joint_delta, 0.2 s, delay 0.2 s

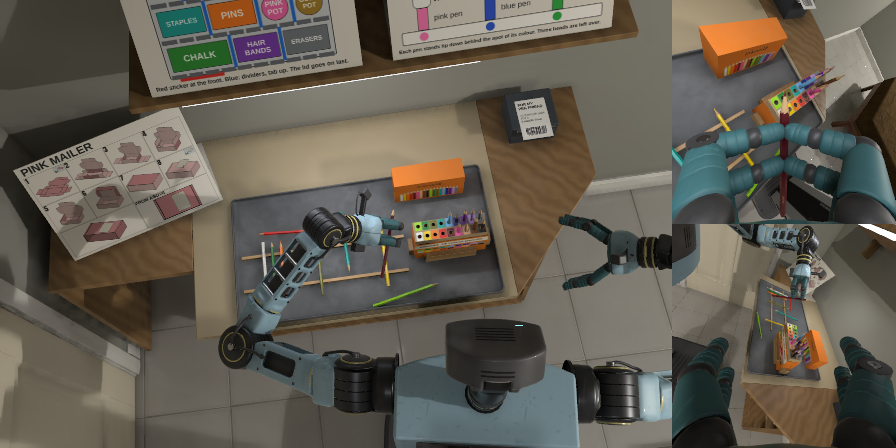R joints 10 61 21 129 -54 80 -156, 356 -181 318, 15 88 -45, 87 10 49, 112, tips 19 -66 131, 19 66 131, -19 66 131, -19 -66 131. L joints 28 65 -15 125 -85 75 -65, 445 181 198, 29 -62 -73, -40 -77 49, 0, tips 19 7 108, 19 -7 108, -19 -7 108, -19 7 108. Torso joints 605. Base. Camera -169 115 1729, 38 12 -92, 6 -99 -10

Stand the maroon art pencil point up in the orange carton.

Ri500500500m500500500r500500499 L455399511544426345249500t500495496i500508494m500507495r500493495 B500500500
